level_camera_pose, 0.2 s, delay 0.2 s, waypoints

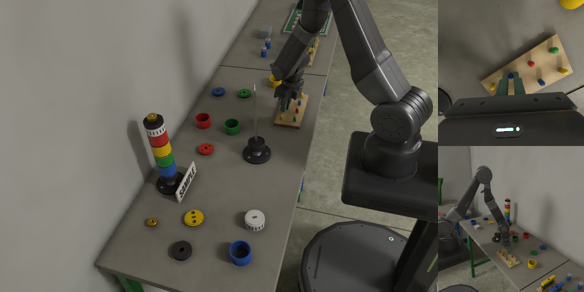R 164 875 1112, -12 98 13, 73 0 69, 11. Base. Camera 911, -7 69 72, 99 10 0
R541719528488598513573500569011 B500500500

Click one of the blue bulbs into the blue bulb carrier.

R541717528488599513573500568000
